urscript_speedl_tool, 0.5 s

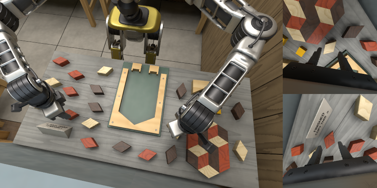R -325 568 144, -1 100 -4, -57 3 82, 53. L 133 567 71, 2 100 -1, -93 2 -36, 53. Base. Camera 641, -2 94 35, 100 2 0

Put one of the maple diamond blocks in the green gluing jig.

speedl(in_tool([0.004, -0.002, 0.004, -0.05, -0.05, 0.05]), a=5) # right
rq_move(133) # right
speedl(in_tool([-0.001, -0.003, 0.014, -0.03, -0.02, -0.02]), a=5) # left
rq_move(131) # left
set_base([0.000, 0.000, 0.000])
